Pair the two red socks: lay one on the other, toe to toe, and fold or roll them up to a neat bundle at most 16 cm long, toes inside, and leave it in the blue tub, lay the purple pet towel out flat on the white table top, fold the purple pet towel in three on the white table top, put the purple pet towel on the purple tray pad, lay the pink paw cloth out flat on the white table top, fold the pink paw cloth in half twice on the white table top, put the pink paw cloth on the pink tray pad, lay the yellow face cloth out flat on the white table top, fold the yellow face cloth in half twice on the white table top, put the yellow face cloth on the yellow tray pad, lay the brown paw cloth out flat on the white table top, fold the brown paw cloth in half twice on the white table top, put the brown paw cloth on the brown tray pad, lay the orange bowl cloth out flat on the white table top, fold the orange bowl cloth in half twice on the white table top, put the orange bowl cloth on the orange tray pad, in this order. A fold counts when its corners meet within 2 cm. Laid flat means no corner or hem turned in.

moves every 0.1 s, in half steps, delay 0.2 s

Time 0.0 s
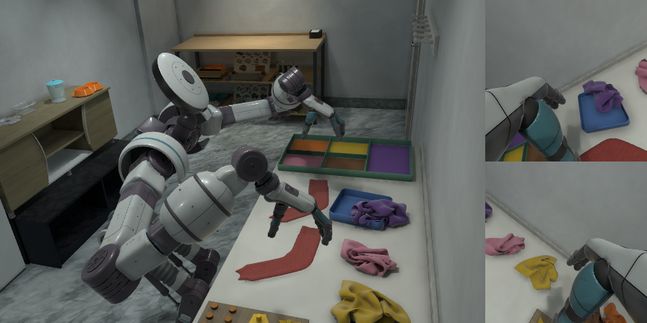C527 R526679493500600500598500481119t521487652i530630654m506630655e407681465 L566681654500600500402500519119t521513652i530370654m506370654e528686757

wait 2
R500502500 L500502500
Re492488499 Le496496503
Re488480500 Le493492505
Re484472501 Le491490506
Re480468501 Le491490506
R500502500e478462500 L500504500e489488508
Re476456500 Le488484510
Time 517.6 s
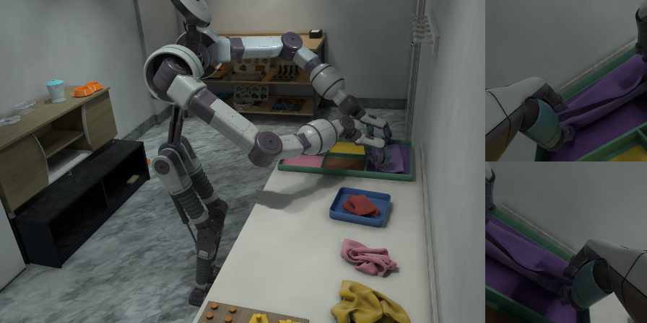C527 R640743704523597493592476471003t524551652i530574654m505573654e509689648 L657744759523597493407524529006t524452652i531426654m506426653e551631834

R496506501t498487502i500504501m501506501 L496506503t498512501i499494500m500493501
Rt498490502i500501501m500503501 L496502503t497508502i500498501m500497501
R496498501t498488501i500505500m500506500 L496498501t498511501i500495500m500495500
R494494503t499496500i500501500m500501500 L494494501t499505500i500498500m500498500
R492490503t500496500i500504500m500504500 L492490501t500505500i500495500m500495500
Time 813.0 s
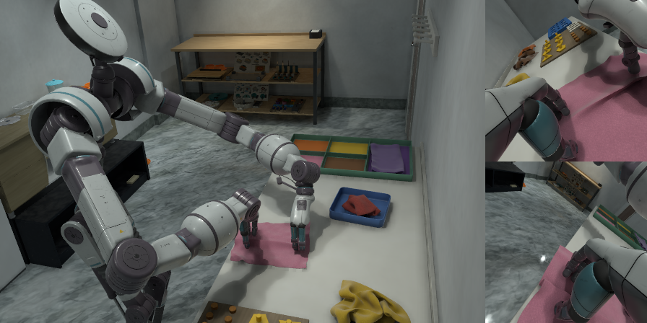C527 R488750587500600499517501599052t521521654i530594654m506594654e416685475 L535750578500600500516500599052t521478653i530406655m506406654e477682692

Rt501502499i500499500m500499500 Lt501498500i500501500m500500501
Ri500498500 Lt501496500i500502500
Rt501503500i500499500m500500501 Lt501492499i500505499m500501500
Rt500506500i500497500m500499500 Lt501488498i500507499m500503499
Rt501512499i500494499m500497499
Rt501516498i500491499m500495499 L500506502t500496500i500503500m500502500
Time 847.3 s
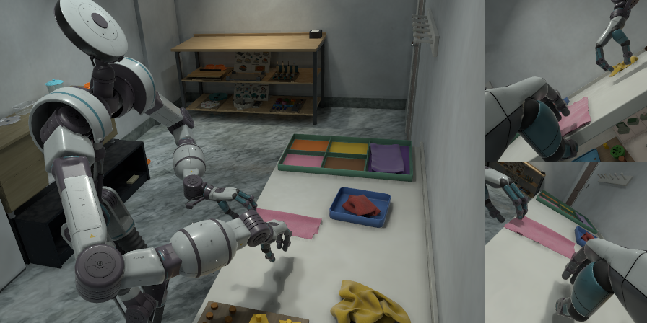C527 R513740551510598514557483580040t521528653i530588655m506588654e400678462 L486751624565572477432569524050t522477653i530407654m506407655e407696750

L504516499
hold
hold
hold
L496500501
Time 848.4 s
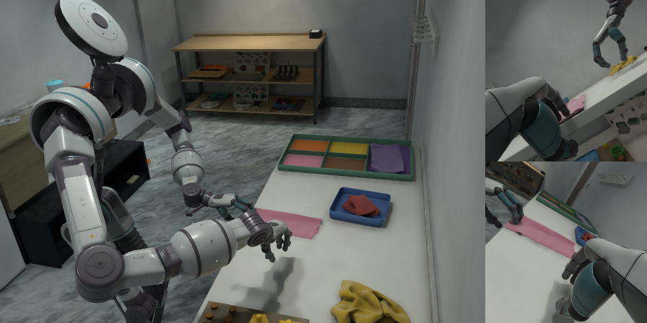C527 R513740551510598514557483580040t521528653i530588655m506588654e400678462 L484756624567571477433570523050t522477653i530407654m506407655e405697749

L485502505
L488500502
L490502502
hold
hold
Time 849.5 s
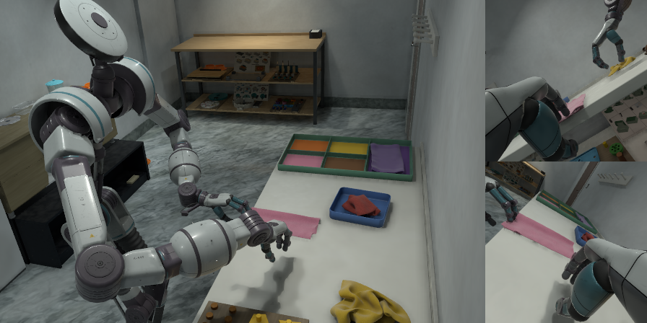C527 R513740552510599514556483581040t521528653i530588655m506588654e401678462 L480756626567571477433571523050t522477653i530407654m505407655e404696750

R498490557496492503500i500501500e535502516 L502494500
R499490565494492503500t501497500i500502500m500503500 L500494502
R500488569494492503500t501499500i500501500m500501500 L500494502
R500490571494490503500t500497500i500503500m500503500 L500492500
R502494569494490503500t500499500i500501500m500501500 L500492500
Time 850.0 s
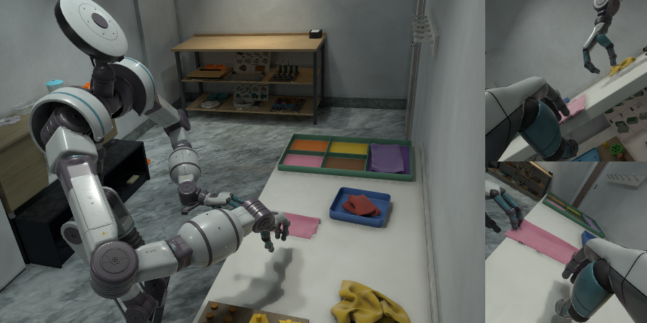C527 R512737567506599511551488585045t521525653i530591655m506591655e410680467 L480755626567571477433570523050t522477653i530407654m506407655e404695751

R502498571494492503500t500497500i500503500m500503500 L500494500
R502498571494492503500t500499500i500501500m500501500 L500494500
R502498571494492503500t500496500i500503500m500503500 L500496500
R502500571494490503500t500498500i500501500m500501500 L500496500
R503502573496492503500t500497500i500503500m500503500e546506545 L500496500
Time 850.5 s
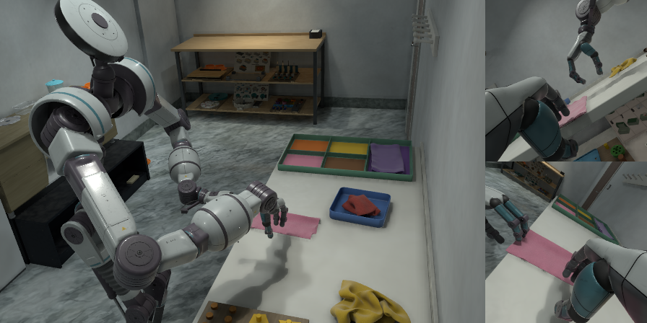C527 R513736585503600506545493589051t521523653i530593655m506594655e422683478 L480753626567571477433570523050t522477653i530407654m506407655e404695751

R505504576496494501500t500499500i500501500m500501500 L500496500
R506514580496494501500t500498500i500502500m500502500 L500496500
R506520582496494501500 L500496500
R505524574498496500500t500498500i500502500m500502500
R503528562498496500500m500501500
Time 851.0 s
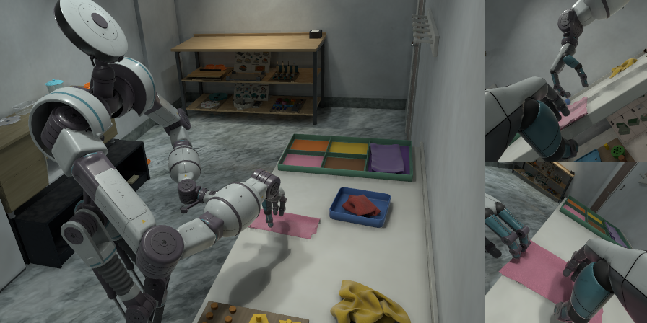C527 R514739603501600502539497592056t521520653i530596655m506596655e432685489 L480752625567571477433570523050t522477653i530407654m506407655e404695751

R501534540498496500500t500498500i500502500m500501500
R501534520498496500500i500501500 L500498500
R501536506498498500500
R500534500
R500522498
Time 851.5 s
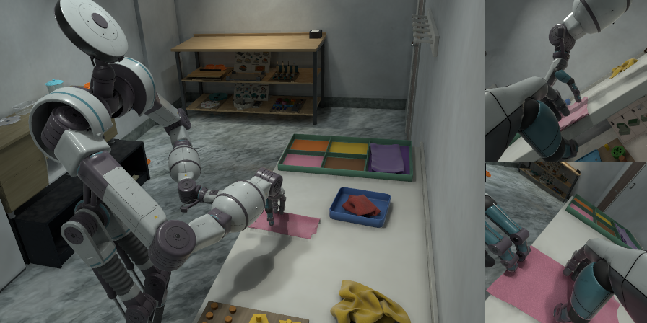C527 R515748615500600500536500593060t521518653i530598655m506598655e438690501 L480752626567571477433570523050t522477653i530407654m506407655e404694752

hold
hold
Rt501500500
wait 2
R496506501
R494506501
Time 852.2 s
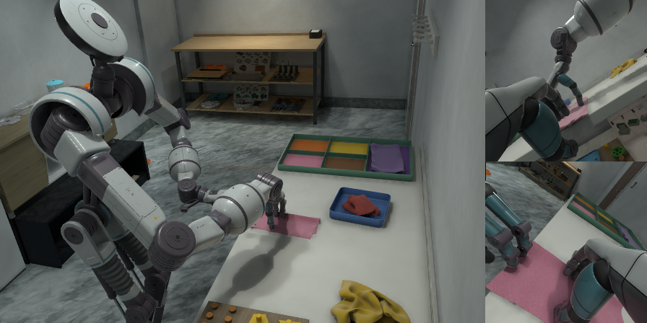C527 R515750615500600500536500593060t521518653i530598655m506598654e437691502 L480752626567571477433570523050t522477653i530407654m506407655e404694752

R492506503
R490506504m500501500e499498496
R487506504
R485506505i500501500
R485506505t502500501
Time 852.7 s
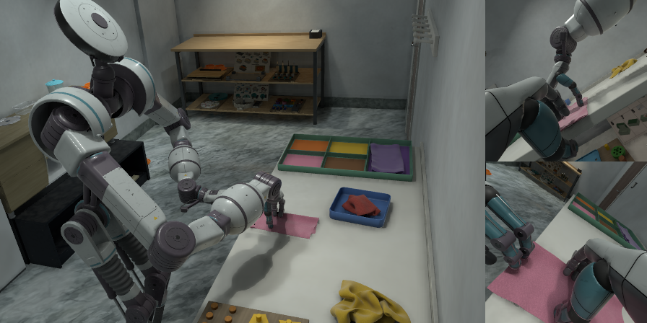C527 R513750615500600500536500593060t520518653i530598655m506598654e437690501 L480752626567571477433570523050t522477653i530407654m506407655e404695752

R486506502
R486506502 L500500500
R486506502t503500500
R488506502
R492506501
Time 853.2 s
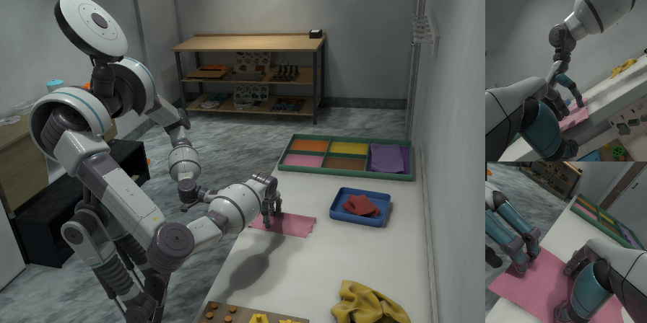C527 R510750617500600500536500593061t520517654i530599655m506599654e436691501 L480752626567571477433570523050t522477653i530407654m506407655e404694752

hold
Ri500499500m500499500
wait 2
Rt503501500 L504504497
L507508495
L515508491
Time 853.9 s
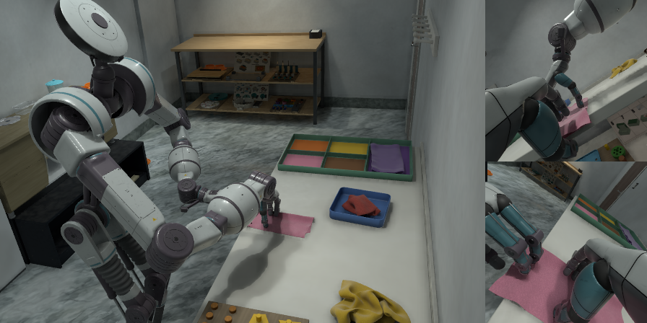C527 R509750617500600500536500593061t521517653i530598655m506598654e436691501 L480752625567571477433570523050t522477653i530407654m506407655e404695751

Rt502501500 L523506492
L527502491
L523500492t500499500i500501500m500502500e517502493
Rt501501500m501500500 L513498496i500501500m500501500
L506498499t500493499i500504499m500503499
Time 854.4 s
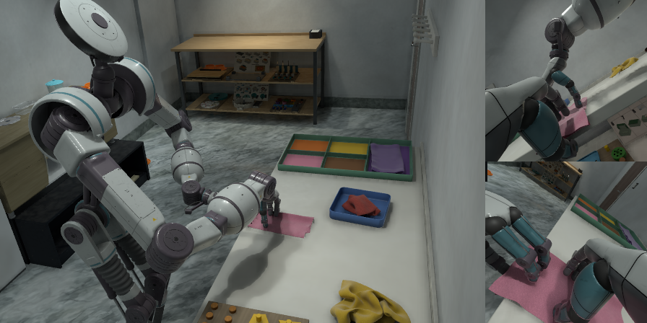C527 R509750617500600500536500593060t522518653i530598655m506598654e436691501 L485753623567571477433570523050t522477653i530407654m506407655e407697749

L500496500t500499500i500501500m500502500
L498494500t500497500i500504500m500505500
Rt501501500 L496492503t500498501
Rm499500500 L496492503t500496501i500505500m500506500
Rt500501500 L498490500t500493500i500507500m500505500
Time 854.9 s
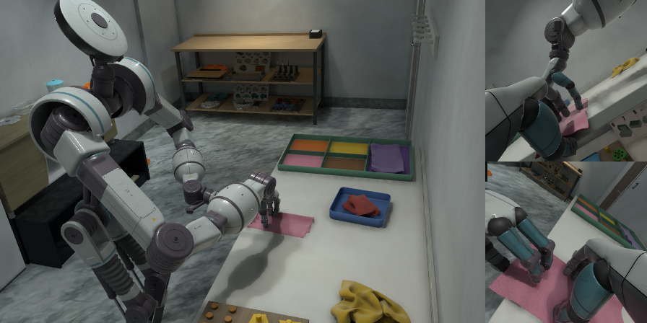C527 R509750617500600500536500593060t522518653i530598655m507598654e436691501 L486752623567571477433570523041t522473653i530412654m506412654e407696749

Rm499500501 L498490500t500491500i500509500m500506500
L496492501t500490500i500510500m500505500
L496492501t500491500i500504500m500506500
L500492500t499497500i500504500m500505500
L502494500t499496500i500504500m500505500
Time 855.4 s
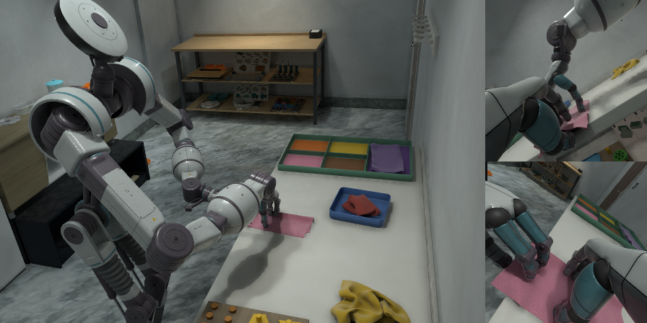C527 R509750617500600500536500593060t522518653i530598655m506598655e436691501 L485750623567571477433570523019t522461653i530423654m506421655e407695750

Ri501500501 L504496499t500496500m500505500
Rm500500499 L506498499i500505500m500505500
L506498499t500495500i500505500m500505500
L504500499t500496500m500505500
Lt500495500i500505500m500505500
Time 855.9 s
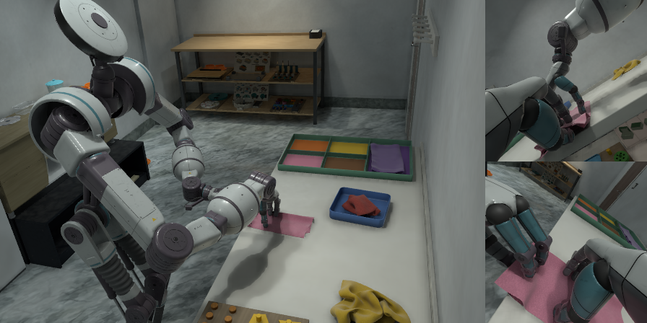C527 R509750617500600500536500593060t522518653i530598655m505598654e436691500 L486748623567571477433570523007t522456653i530429655m506428655e407695750

Rt500501500i500500499 Lt500495500i500505500m500505500
Lt500495500i500505500m500506500
Lt500494500i500506500m500506500
Lt500492499i500507499m500505499
Lt501487496i500510497m501504498
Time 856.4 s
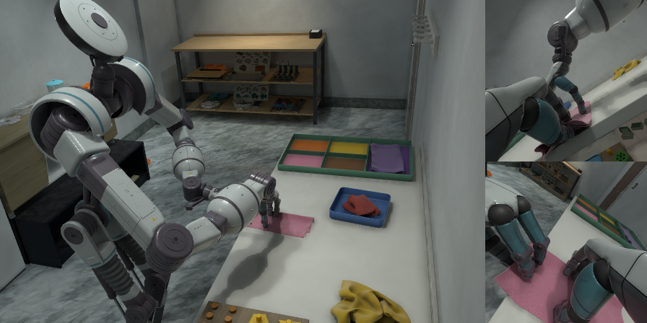C527 R509750617500600500536500593060t521518653i530598654m505598654e436691500 L486748623567571477433570523000t522452654i530433656m506435655e407695750

Lt502474490i499518493m501508496
Lt504463484i498525489m501512494
Li498525489m501512494
hold
Ri499500500 Lt503464484
Rm501500501
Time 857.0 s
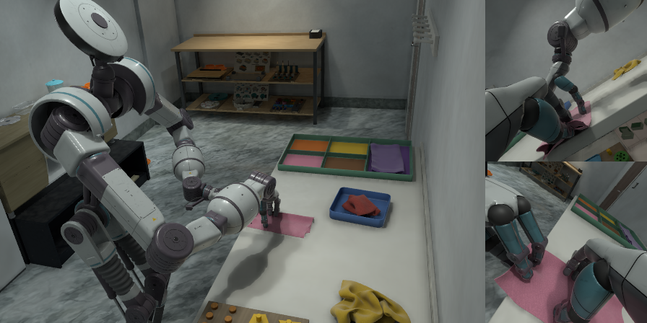C527 R509750617500600500536500593060t521518653i530598654m505598654e436691501 L486748623567571477433570523000t523451654i531434656m506439654e407695750

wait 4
R500502498m500499500
R498492498t500503500i500499500
R500478498t500507499i500496500m500497499 L502498500
R502464498t501515498i500490499m500495498 L502494498
R501462494502502500500t501523496i500485498m500491498 L500492498500502502500
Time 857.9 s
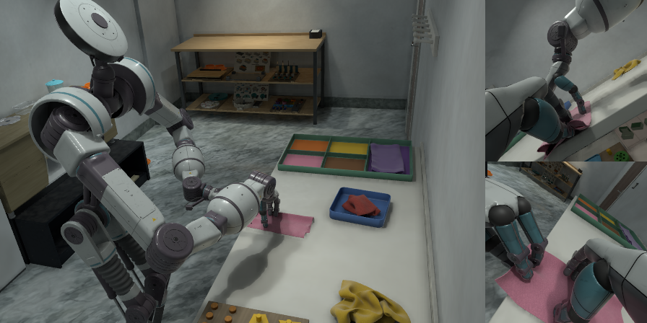C527 R509749617500600500536500593058t522519653i529598654m506597655e436691500 L486748623567571477433570523000t523451654i531434656m506439654e408695750

R501466482504504499500t501520497i500486498m500491499 L500492500501502504500
R502470465506506499500t499491502i501504501m499501501 L502490500501500504500
R505474446506506497500 L504490497501500506500
R507480434504506497500t499486503i500507502m500502502 L506488497503502506500
R509482423504506499500t500495501i500502501m500500501 L506486499503502506500
